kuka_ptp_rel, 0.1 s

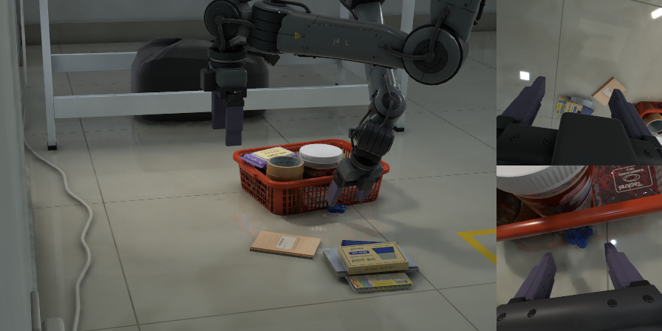R joints -12 28 -82 64 32 -61 -39, 17 -309 52, 8 -50 -86, -99 -16 0, 71. L joints 6 -4 -37 92 3 -99 33, 392 -6 334, 0 0 -100, 0 -100 0, 94. Torso joints 5. Base. Camera 748 1400 783, -26 -91 -34, -96 27 2

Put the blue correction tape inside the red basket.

R: PTP_REL {A1 -0.44, A2 0.63, A3 1.97, A4 -0.56, A5 -2.80, A6 2.74, A7 0.90}
L: PTP_REL {A1 -0.04, A2 0.08, A3 0.09, A4 0.11, A5 -0.03, A6 -0.04, A7 -0.07}
